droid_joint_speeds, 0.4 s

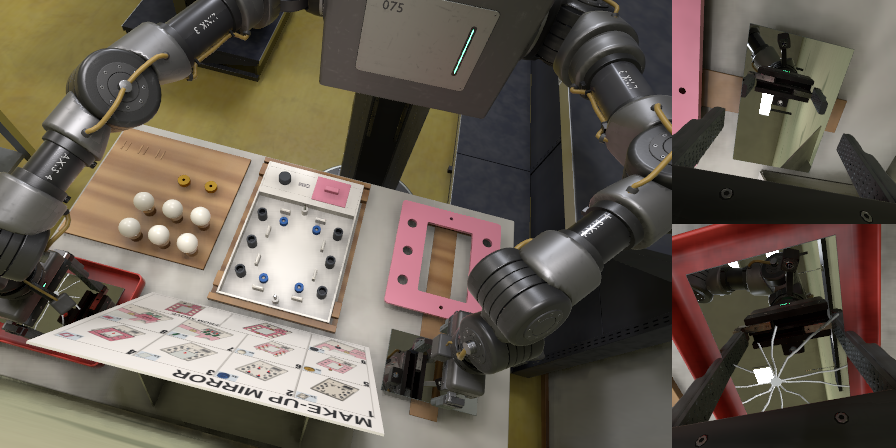R joints 93 27 -139 26 -68 43 10, 647 -524 30, 0 0 -100, 100 -5 0, 109. L joints 105 9 -119 69 -70 23 57, 625 143 83, 0 0 -100, 100 -6 0, 110. Torso joints 657. Base. Camera 779 -81 767, -48 0 -88, -18 98 10

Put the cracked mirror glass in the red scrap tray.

[-0.05, 0.00, 0.02, -0.01, 0.04, -0.02, 0.01, 0.06, 0.00, 0.00, 0.00, 0.00, 0.00, 0.00, 0.00, 0.00, 0.000, 0.000, 0.000, 0.000]
